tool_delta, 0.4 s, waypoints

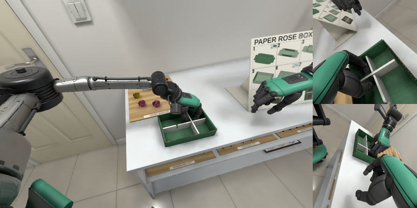R 340 316 270, -14 99 1, -99 -14 8, 25, tips 14 19 125, 15 75 125, 7 43 74, -10 40 66, -22 40 59. L 106 380 312, 6 100 1, -98 6 -20, 23, tips 15 -28 125, 23 -66 126, 6 -66 126, -10 -40 66, -22 -39 59. Base. Head 23 29. Camera 1192, -7 67 73, 100 10 0

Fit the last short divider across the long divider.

R500500500500500500501t500500500i500500500m499500500r500500500l500500500 L501497451500500500501t500500500i500500500m500500500r500500500l500500500 B500500500
